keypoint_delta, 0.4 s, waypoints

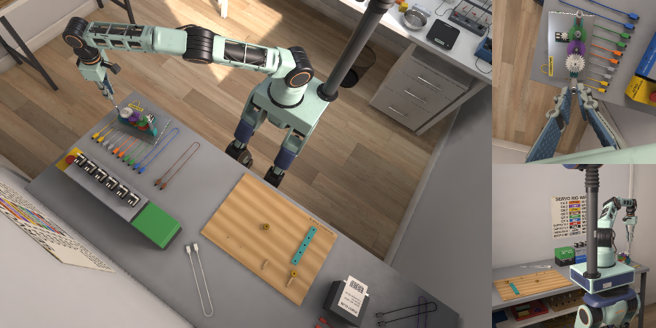R -415 963 690, 0 100 0, -4 0 -100, 14. Base. Camera 1173, 10 91 40, 99 -11 0

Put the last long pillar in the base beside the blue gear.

R500507500500499495500499504 B500500500
